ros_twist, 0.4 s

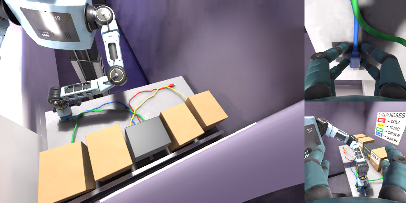R 353 -167 1307, -4 100 -7, 100 4 -2, 112, tips 19 -66 131, 19 66 131, -19 66 131, -19 -66 131. L 397 -9 870, 5 -12 -99, 91 41 0, 23, tips 18 18 131, 19 -20 131, -19 -20 131, -19 19 132. Base. Camera 758 386 1689, -51 13 -85, 4 99 13

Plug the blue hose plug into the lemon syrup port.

right_twist: {linear: {x: 0.000, y: 0.000, z: 0.000}, angular: {x: 0.00, y: 0.00, z: 0.00}}
right_gripper: {position: 0.112}
right_thumb: {thumb_x: 0.000, thumb_y: 0.000, thumb_z: 0.000}
right_index: {index_x: 0.000, index_y: 0.000, index_z: 0.000}
right_middle: {middle_x: 0.000, middle_y: 0.000, middle_z: 0.000}
right_ring: {ring_x: 0.000, ring_y: 0.000, ring_z: 0.000}
left_twist: {linear: {x: 0.000, y: 0.000, z: 0.000}, angular: {x: 0.00, y: 0.00, z: 0.00}}
left_gripper: {position: 0.008}
left_thumb: {thumb_x: 0.000, thumb_y: -0.016, thumb_z: 0.000}
left_index: {index_x: 0.000, index_y: 0.015, index_z: 0.000}
left_middle: {middle_x: 0.000, middle_y: -0.001, middle_z: 0.000}
left_ring: {ring_x: 0.000, ring_y: 0.001, ring_z: 0.000}
cmd_vel: {linear: {x: 0.000, y: 0.000}, angular: {z: 0.000}}
